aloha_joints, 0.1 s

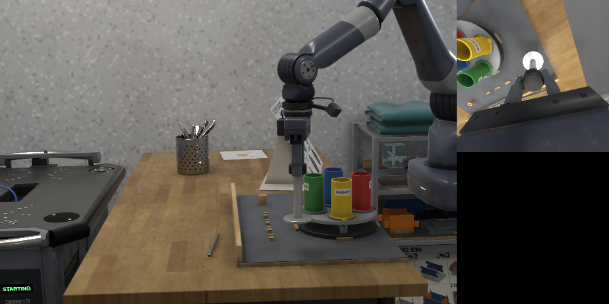R joints -28 43 73 0 63 -137, 518 240 211, 0 0 -100, 26 97 0, 41. Torso joints 520. Base. Camera 752 1704 534, -5 -98 -19, -100 6 -3
[-0.480, 0.754, 1.277, 0.001, 1.105, -2.397, 0.37, 0.520, 0.000, 0.000, 0.000]

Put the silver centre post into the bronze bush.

[-0.480, 0.704, 1.235, 0.001, 1.198, -2.398, 0.28, 0.520, 0.000, 0.000, 0.000]
